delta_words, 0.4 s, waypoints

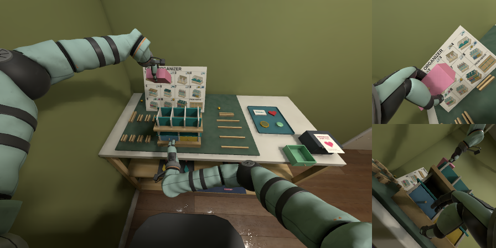R -69 562 350, 2 67 74, -3 -74 67, 44, tips 13 11 104, 18 68 106, 3 68 105. L -144 291 573, 0 100 9, -4 9 -100, 10, tips 13 -27 104, 18 -49 104, 4 -50 103. Base. Camera 1414, 0 74 68, 100 0 0

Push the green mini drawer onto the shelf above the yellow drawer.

R right 42 up 4 near 36 tipaway 0 open 7t500496500i500504500m500503500 L right 0 tipnear 1 close 10t501490497i499503499m500502499 B500500500
